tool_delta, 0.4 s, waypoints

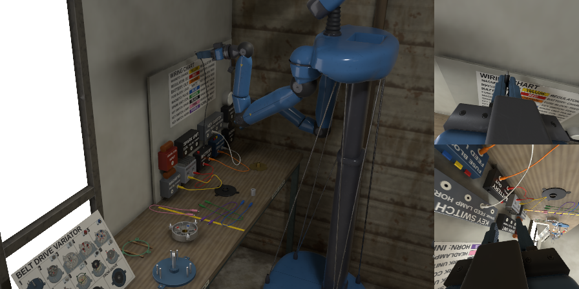R 125 1000 2486, -76 58 -29, 58 42 -69, 40. L -73 567 2275, -91 20 36, 36 0 93, 11. Base. Camera 1256, 0 41 91, 100 -1 0

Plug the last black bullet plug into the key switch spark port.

R487506518498492536500 L502608489493496502489
